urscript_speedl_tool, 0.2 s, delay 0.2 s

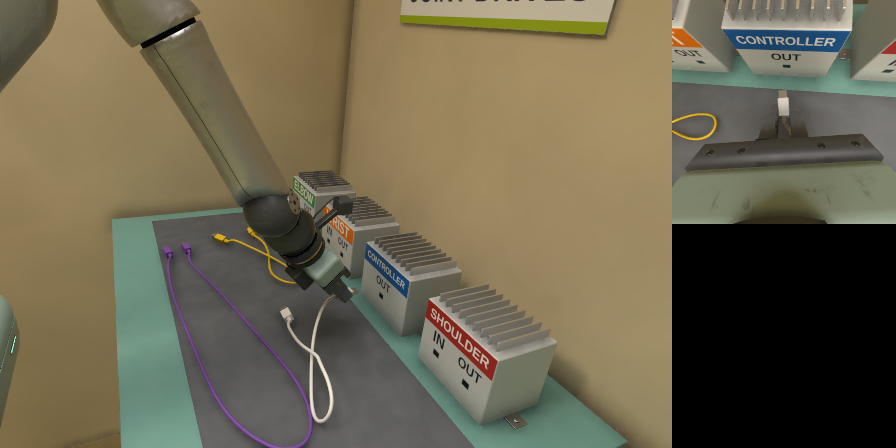R 40 412 650, 49 79 37, 57 3 -82, 15. Camera 484, 3 41 91, 100 -8 0

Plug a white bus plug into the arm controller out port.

speedl(in_tool([0.008, -0.012, 0.066, -0.13, 0.00, 0.11]), a=5)
rq_move(237)
